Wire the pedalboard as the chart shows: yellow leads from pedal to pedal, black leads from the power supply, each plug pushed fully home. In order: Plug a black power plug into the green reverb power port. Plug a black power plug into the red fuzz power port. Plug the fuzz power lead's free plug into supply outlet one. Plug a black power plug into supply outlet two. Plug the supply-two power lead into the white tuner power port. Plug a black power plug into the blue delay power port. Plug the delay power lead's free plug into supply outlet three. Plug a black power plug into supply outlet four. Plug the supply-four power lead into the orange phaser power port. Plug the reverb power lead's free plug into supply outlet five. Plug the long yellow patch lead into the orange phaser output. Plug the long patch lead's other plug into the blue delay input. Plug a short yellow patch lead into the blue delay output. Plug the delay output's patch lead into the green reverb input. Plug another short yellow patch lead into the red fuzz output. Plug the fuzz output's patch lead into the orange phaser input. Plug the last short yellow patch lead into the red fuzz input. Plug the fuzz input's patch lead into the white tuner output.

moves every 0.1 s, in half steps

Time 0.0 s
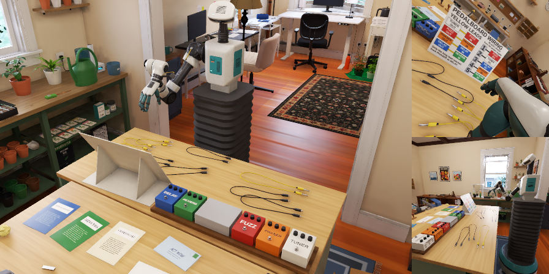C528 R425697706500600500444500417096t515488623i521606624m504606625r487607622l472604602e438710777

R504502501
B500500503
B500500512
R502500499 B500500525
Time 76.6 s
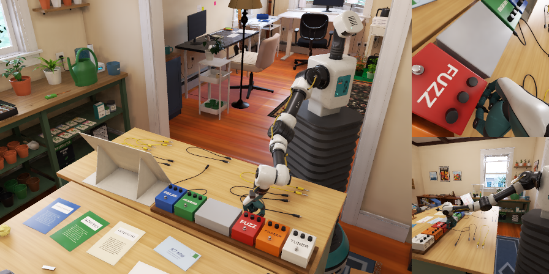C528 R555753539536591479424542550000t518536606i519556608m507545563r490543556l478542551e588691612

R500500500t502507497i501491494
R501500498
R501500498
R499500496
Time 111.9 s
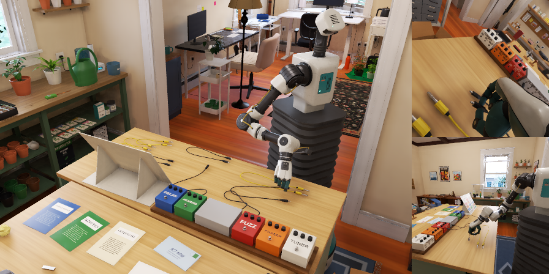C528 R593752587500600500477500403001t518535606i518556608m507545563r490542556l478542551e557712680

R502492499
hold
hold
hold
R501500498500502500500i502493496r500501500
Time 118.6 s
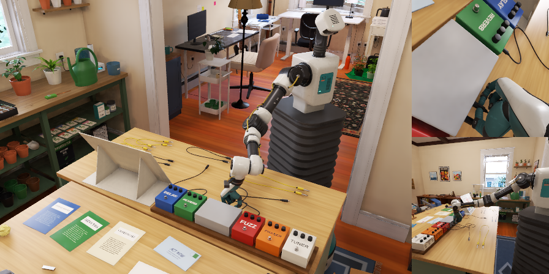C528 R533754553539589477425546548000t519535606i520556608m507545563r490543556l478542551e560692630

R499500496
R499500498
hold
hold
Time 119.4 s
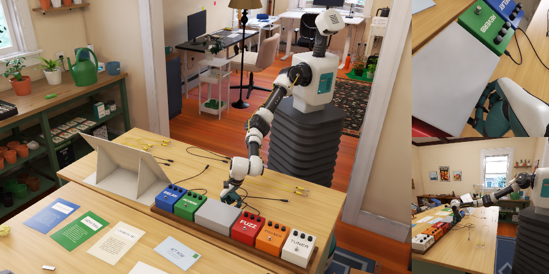C528 R532753552539589476425546548000t518535606i520556608m507545563r490543556l478542551e563691628

R497500495
R497500495
R498500493
R498500493
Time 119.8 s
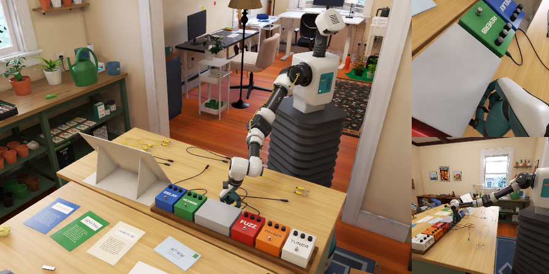C528 R531753551539589477425546548000t517536606i520556608m507545563r490543556l478542551e564690626

R498500493
hold
R499498496t504507498
hold
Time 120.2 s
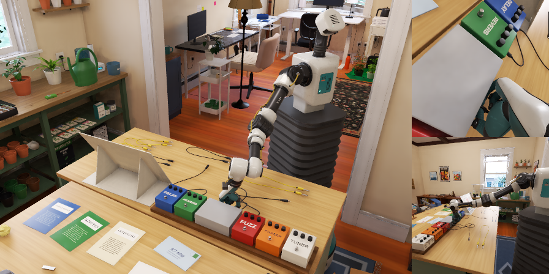C528 R531754550539589477425546548000t517536606i520556608m507545563r490543556l478542551e566689624

hold
hold
R502500501t502506497i500493495
R501500502t502504498i500494496
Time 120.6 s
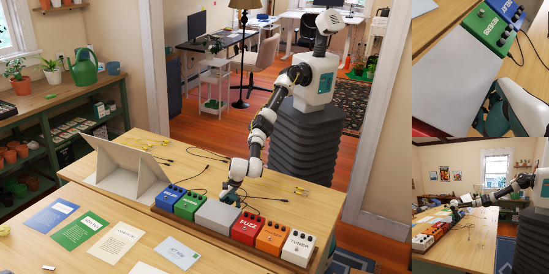C528 R531754550539589476425546548000t518535606i519556608m507545563r490543556l478542551e566689624

Rt502503498i500495497
R503498505i501496498
R505498506t501502499i500497498m500500502r500500501l501499501
Rm500499503r500499502l501499502
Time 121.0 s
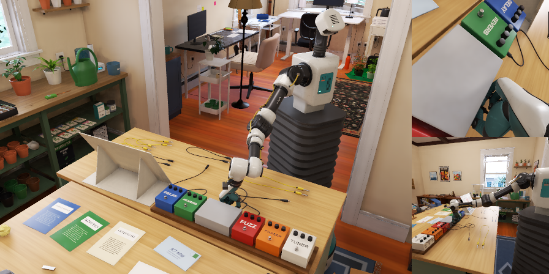C528 R531753550539589476425545548001t519535606i518557608m507545564r490543557l478542552e565690625

R504500507t500502500i501498499m500499503r500499503
R506500508m500499503l500499502
R506500508t500502500r500499502l500499502
R506500508i500498499m500500502r500499502
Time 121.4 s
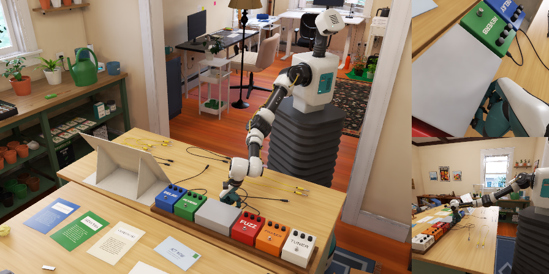C528 R531753551539589476425545548001t519535607i519557608m507544567r490541560l478540554e564690626

Rm500500502
R504500507t499501499l501500501
Rr500500501
hold
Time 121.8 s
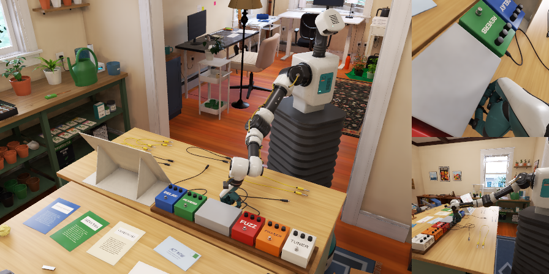C528 R531753551539589476425545548001t518534607i519557608m507544569r490541561l479540555e563691627

R503500503m500500501l500500501
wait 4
Rt500501500i500499500
Rt500499500i500501500
Rt500496500i500503500
Rt500494500i499506500
Rt500494501i499508500m500500502r500500502l500500501
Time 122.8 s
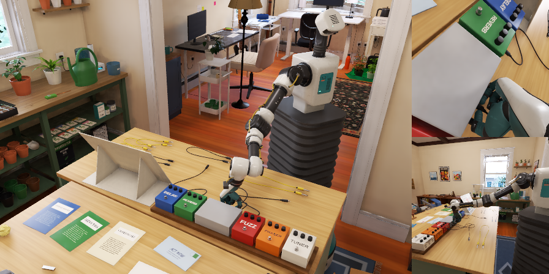C528 R532753551539589476425546548006t518531606i518560608m507544570r490541562l479540556e563691627

Rt499498500m500500503l500500502
Rm500500503r500499503
R501498504m499500502r500500502
R502492507m499500502r500500502l500500501
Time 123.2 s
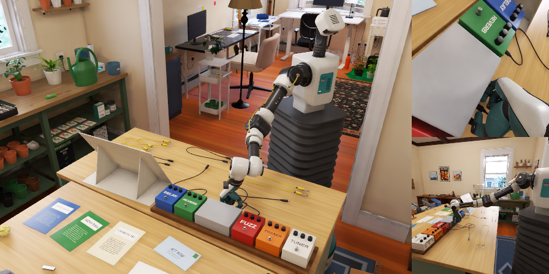C528 R532753552539589476425545548011t517529606i518566608m506544573r490540565l478540558e563691627

R501486511501498502500i500499500
R502474515503496505500m500500501
R504466520502492507500l501499501
R517464520505488512500
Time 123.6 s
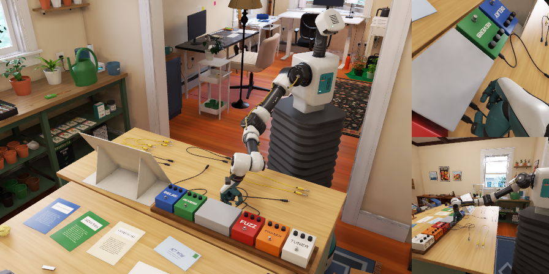C528 R532748554536591479422542546010t517529606i518565608m506543574r490541566l479539559e558690632

R528468517507482517500
R538476507508478521500
R541482504510474524500
R545486503510474524500
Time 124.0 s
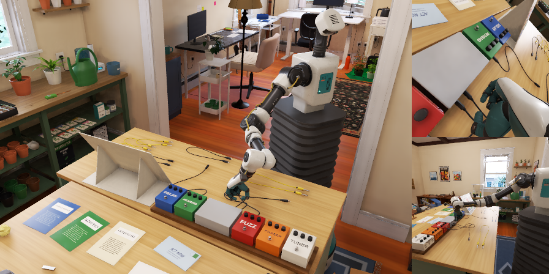C528 R538744556525596489410527535010t517529606i518565608m506543574r490541566l479539560e558693634

R545486503508474521500
R546490506507472519500
R546494508504470516500
R547500512502466513500
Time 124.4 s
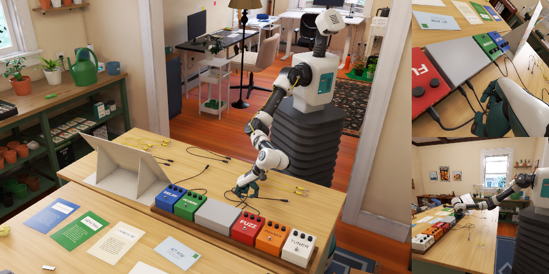C528 R547742557514599497403514517010t517529606i518565608m506543574r490541566l479539560e563699636

R546504514501464511500
R547508516500464508500
R548508514498464506500
R548508514499464504500
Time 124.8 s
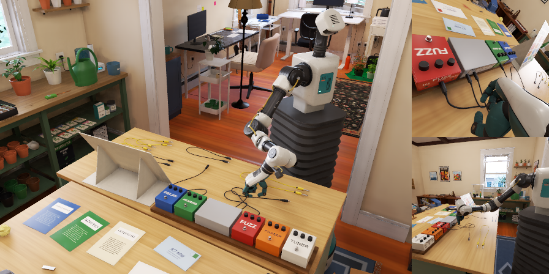C528 R555743560509600499401509493010t517529606i518565608m506543574r490541566l479539560e563704642

R548506514499464504500
R550506515498464506500
R550506515498464506500
R550506515498464506500
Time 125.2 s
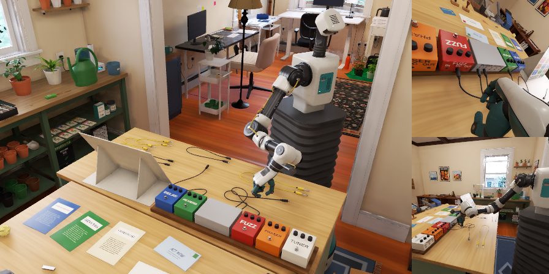C528 R565744563505600500405505469010t517529606i518565608m506543574r490541566l479539560e564708648

R550508515498464506500
R548508514498464506500
R548508514501462504500
R543508515499462504500
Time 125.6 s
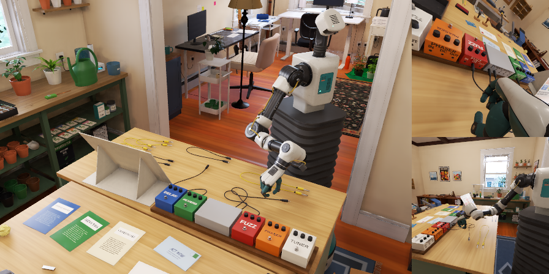C528 R574745566501600501416501446010t517529606i518565608m506543574r490541566l479539560e567713654

R541510517499462502500
R536514519499464502500
R533514521500464500500
R532514520500464500500
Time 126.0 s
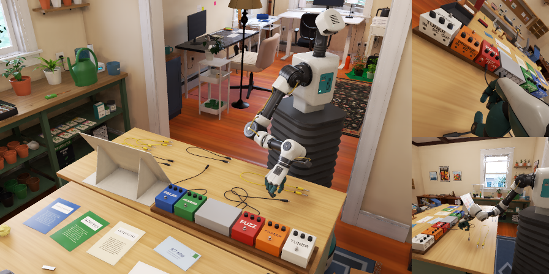C528 R580747570500600500432500426010t517529606i518565608m506543574r490541566l479539560e566714660

R529514521500464500500
R530514519500464500500
R530516519501462498500
R530516517501462498500
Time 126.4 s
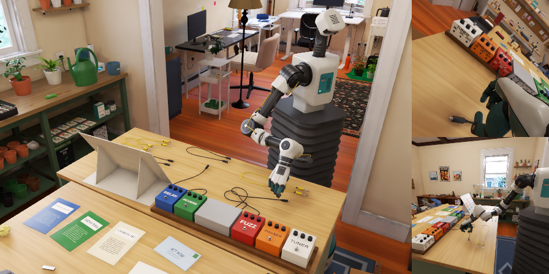C528 R585750574500600501453501412010t517529606i518565608m506543574r490541566l479539560e562714666

R530516519500464500500
R528514517498468499500
R526512516498472499500
R519508512501478498500
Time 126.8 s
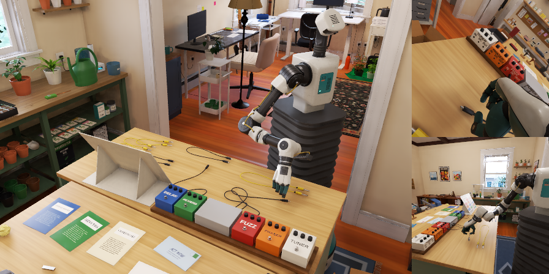C528 R590752577500600500473500404010t517529606i518565608m506543574r490541566l479539560e559712671

R513506506501486498500
R508504502
R504504501500498500500
hold
hold
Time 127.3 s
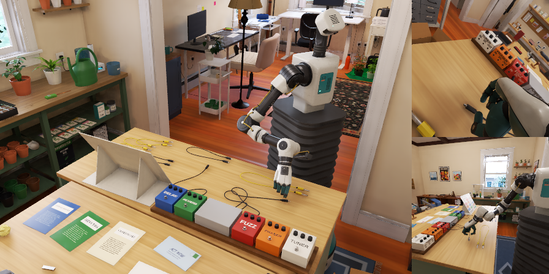C528 R591752578500600500477500403010t517529606i518565608m506543574r490541566l479539560e557711672

hold
hold
R502502499
R503504497
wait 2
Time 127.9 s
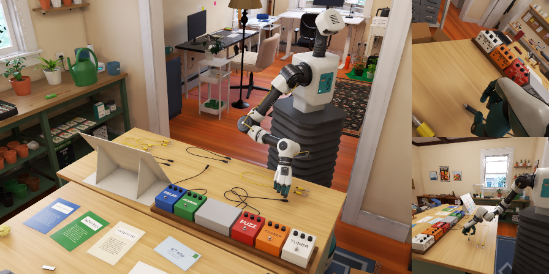C528 R591753577500600500477500403010t517529606i518565608m506543574r490541566l479539560e558712672

hold
R502504499
R502508499
R502514499
R502520501499502502500
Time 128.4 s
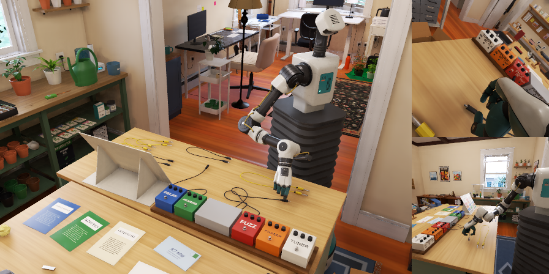C528 R591754577500600500477500403010t517529606i518565608m506543574r490541566l479539560e559712672

R502524501
R500528500
R500528500
R502530501
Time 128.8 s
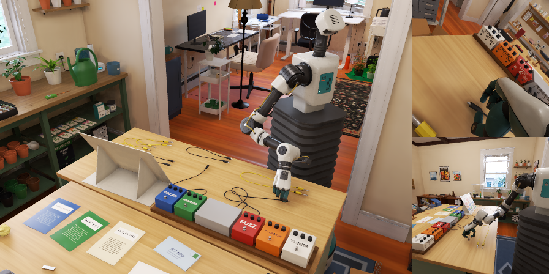C528 R591759577500600500476500403010t517529606i518565608m506543574r490541566l479539560e562715674

R502526499
R502524499
R502516499
R502510501
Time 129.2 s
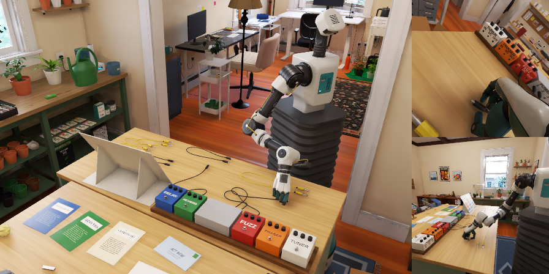C528 R591763577499600500476500403010t517529606i518565608m506543574r490541566l479539560e565717675

hold
hold
Rt500505500i500495500
R502504499
Ri500495500
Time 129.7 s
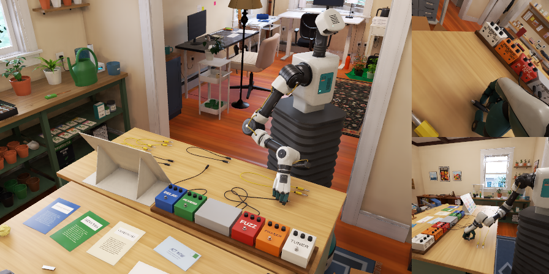C528 R591763577499600500476500403005t517532606i518562608m506543574r490541566l479539560e565717675

Ri501495500
Rt500501500i501495500
Rt500501500i500495500
Rt500499499i500499499
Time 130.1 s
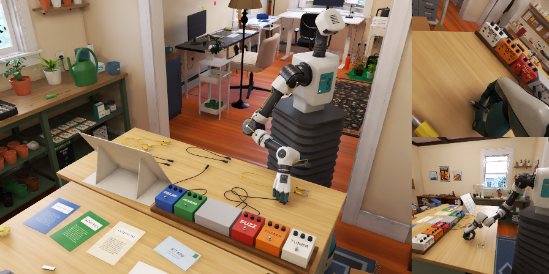C528 R591763577500600500476500403002t517534607i518557608m506543574r490541566l479539560e565717675

Rt501502498i501498498m500500498r500500498l500500498
Rm500500497r500500497
Rt501504499i501496499m500500497l500500497
Rt500503499m500500497r500500497
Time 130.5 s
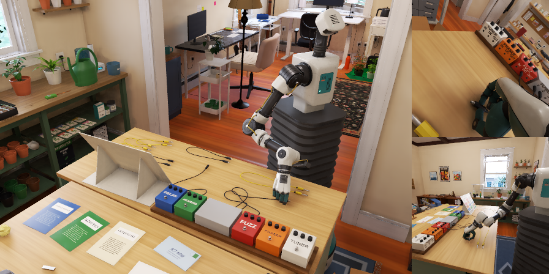C528 R591763577500600500476500403001t518534606i519557607m506543571r490540563l479539557e565717675

Ri500496499m500500497r500500497l501501498
Rt500504499m500500497l501501498
Rm500500497r500500497l500501498
hold
Rm500500497r500501498l500500498
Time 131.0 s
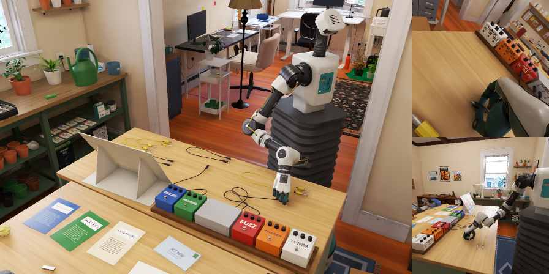C528 R591763577500600500476500403001t517534606i519557608m506544567r490540559l479540554e565717675

R502500501t501506497i501494497r500501498l500501498
R502498501t501507497i501493497m500501497
R504492501r500501498l500501498
R504486499t501507497m500501498
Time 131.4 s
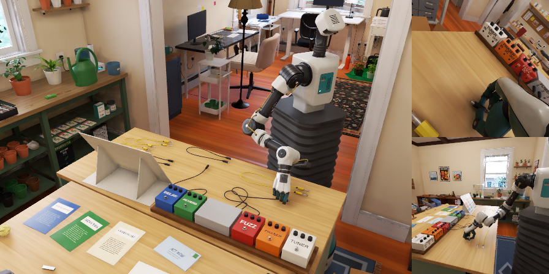C528 R591762577499600500476500403001t518535606i519556608m506544564r490541557l478541552e565717675

R504482499
R502482499r499501499
R502480501
R502480501
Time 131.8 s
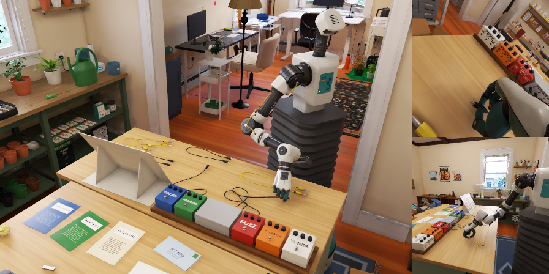C528 R591758577500600500476500403001t518535606i519556608m506545563r490542556l478541551e562715674

R502480501
R502478499
R502478499
R502482499
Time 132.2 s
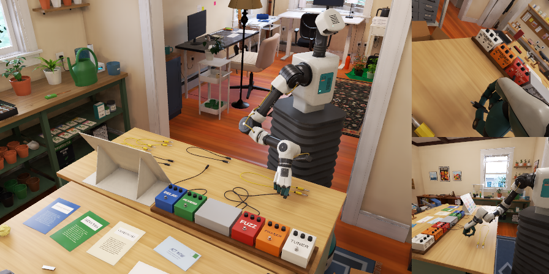C528 R591754577499600500476500403001t518535606i519556608m506545563r490543556l478541551e560713672

R502486499
R502490501
R502494501
hold
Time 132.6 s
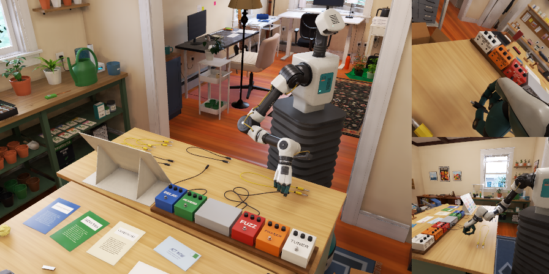C528 R591751577499600500476500403001t518535606i519556608m506545563r490543556l478541551e558711671

hold
hold
R501502498500504500500
R497500497500508500500
R490500493500516500500
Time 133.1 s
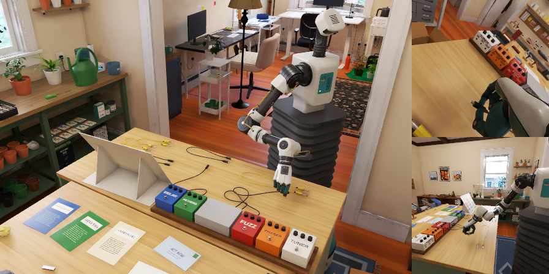C528 R590751577500600500474500403001t518535606i519556608m506545563r490543556l478541551e558711671

R484498491501524498500
R479496487501530498500
R477494487501534498500
R475494486502534501500
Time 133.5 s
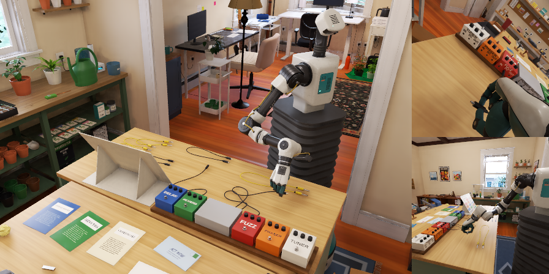C528 R586750575501600501457501410001t518535606i519556608m506545563r490543556l478541551e559712668

R475494486502536501500
R473494486502536501500
R475494486501536498500
R473494486501536498500
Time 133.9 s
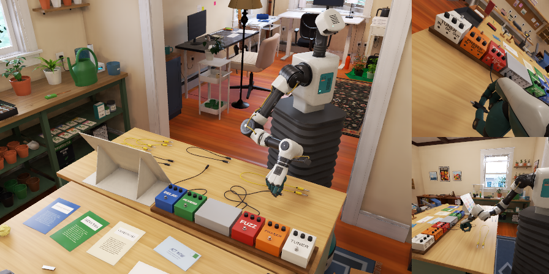C528 R581749572502600501436502423001t518535606i519556608m506545563r490543556l478541551e561713663

R475494486501536498500
R475494486502536501500
R475494486502534501500
R474494488501534498500
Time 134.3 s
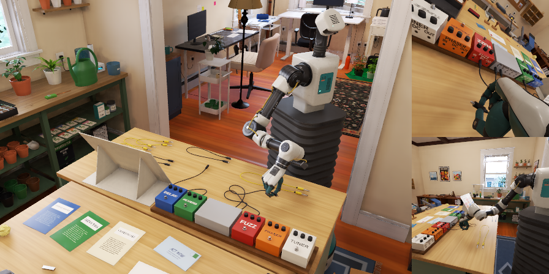C528 R576747569503600501421503439001t518535606i519556608m506545563r490543556l478541551e564713658

R475494486501536498500
R475492486501536498500
R475494486502536499500
R472494488502536501500
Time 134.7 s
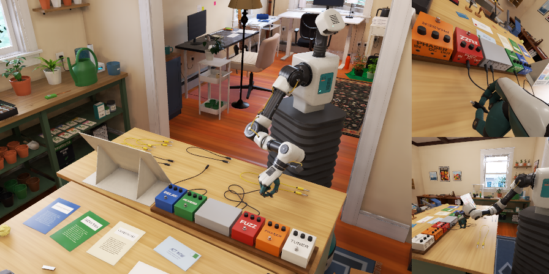C528 R570746566506600501408505462001t518535606i519556608m506545563r490543556l478541551e566712652

R472494488502536501500
R474492488500536500500
R474492488501534498500
R476494489501532498500
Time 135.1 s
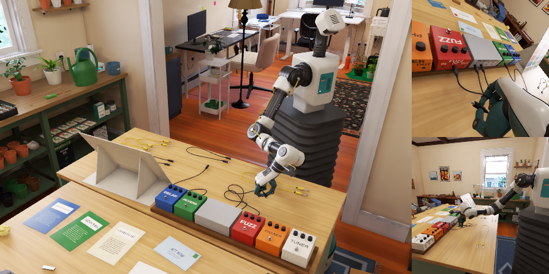C528 R565744564506600500402506483001t518535606i519556608m506545563r490543556l478541551e569710645

R478496489500528500500
R485498493500520500500
R493498496500512500500i502493496
R498498499
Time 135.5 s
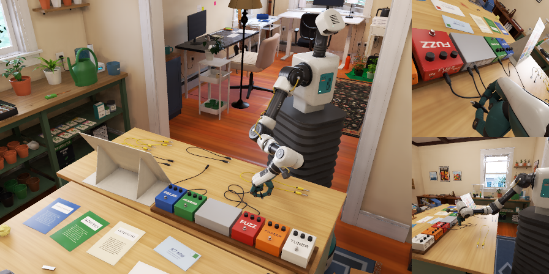C528 R561743562507600499400507500001t518535606i519556608m506545563r490543556l478541551e570709641

R500500500500502500500
hold
hold
R501500502
B502501500
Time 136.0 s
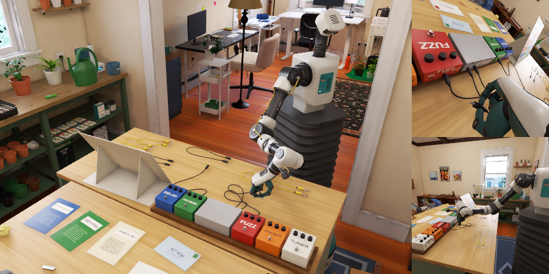C528 R561743561507600499400507501001t518535606i520556608m506545563r490543556l478541551e570708641

B508505500
B517511501
B526517501
B534522501
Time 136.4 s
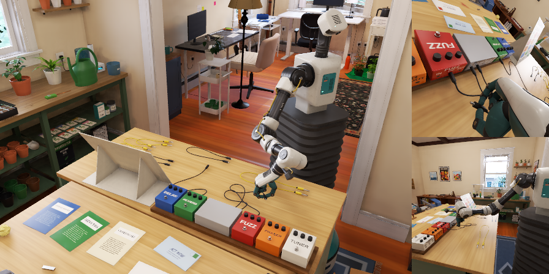C528 R566743558508600499400508501001t517535606i520556608m506545563r490543556l478541551e577709637

B540526502
B545530502
R500502500 B548532502
B549532502
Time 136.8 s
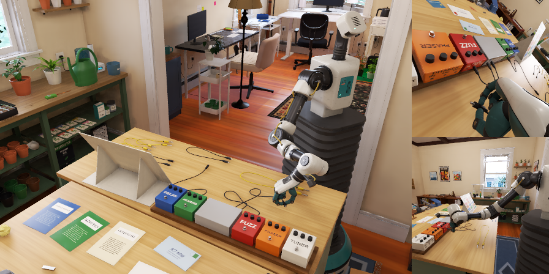C528 R586743546507600499400507500001t517535606i520556608m506545563r490543556l478541551e595708626

B549532502
B547531502
B543528502
B537524502
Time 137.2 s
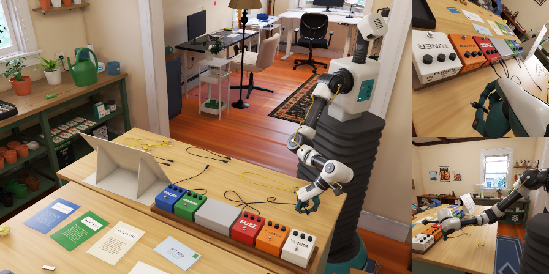C528 R607743534507600500400507500001t517535606i520556608m506545563r490543556l478541551e614708613

B529518501
B521513500
B511507500
hold
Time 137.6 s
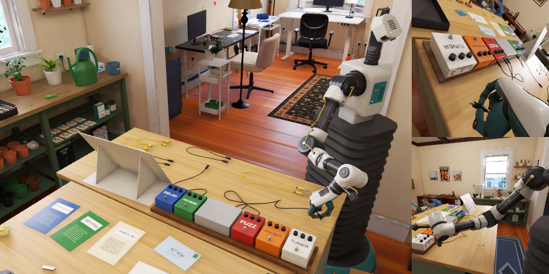C528 R616743528507600500400507500001t517535606i520556608m506545563r490543556l478541551e623708608

hold
hold
Rt502506498
hold
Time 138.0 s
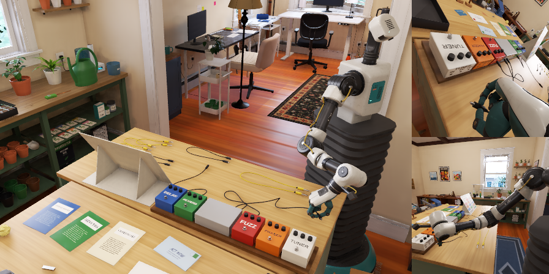C528 R615743528507600499400507499001t517535606i520556608m506545563r490543556l478541551e624708608

hold
hold
hold
hold
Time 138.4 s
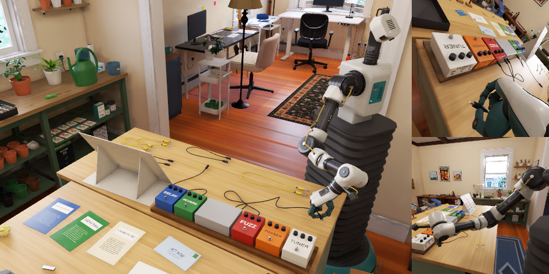C528 R616743528507600500400507499001t518535606i520556608m506545563r490543556l478541551e624708608

R499502502501502498500t502507497i500492495
R498504499499506498500t502508497
R493508496498512493500
R487512494497518489500
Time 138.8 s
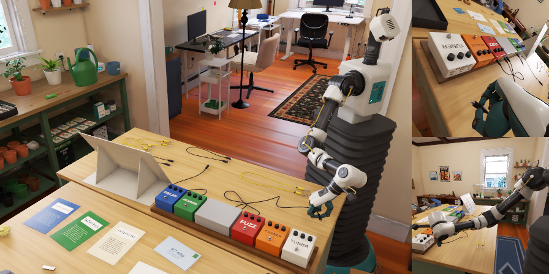C528 R615744528508600499400509502001t519535606i519556608m506545563r490543556l478541551e623708607

R481514492498524487500
R478516491496528484500
R478516491496528484500
R478518491496528484500
